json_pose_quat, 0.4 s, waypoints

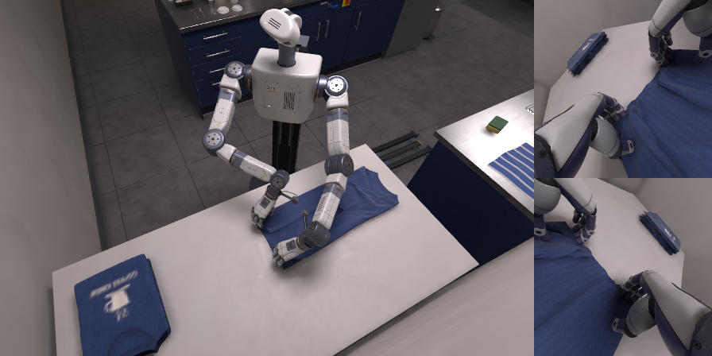R 573 32 24, -1 0 -100, 86 -51 -1, 44, tips 15 17 124, 21 76 125, 4 76 125, -13 77 122, -28 78 110. L 708 152 24, 0 0 -100, -39 92 0, 43, tips 15 -18 124, 21 -76 126, 4 -76 125, -13 -77 122, -28 -78 109. Base. Camera 1158 184 1183, -57 -14 -81, -24 97 0
{"right": {"position": [0.573, 0.032, 0.024], "rotation": [0.001, -0.868, -0.497, 0.003], "gripper": 0.044, "thumb": [0.015, 0.017, 0.124], "index": [0.021, 0.076, 0.125], "middle": [0.004, 0.076, 0.125], "ring": [-0.013, 0.077, 0.122], "little": [-0.028, 0.078, 0.110]}, "left": {"position": [0.708, 0.152, 0.024], "rotation": [0.001, 0.200, -0.980, 0.001], "gripper": 0.043, "thumb": [0.015, -0.018, 0.124], "index": [0.021, -0.076, 0.126], "middle": [0.004, -0.076, 0.125], "ring": [-0.013, -0.077, 0.122], "little": [-0.028, -0.078, 0.109]}, "base": [0.000, 0.000, 0.000]}

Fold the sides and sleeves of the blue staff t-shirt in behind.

{"right": {"position": [0.573, 0.032, 0.019], "thumb": [0.015, 0.018, 0.124]}, "left": {"position": [0.707, 0.152, 0.019], "gripper": 0.044, "ring": [-0.013, -0.076, 0.122], "little": [-0.028, -0.079, 0.109]}}
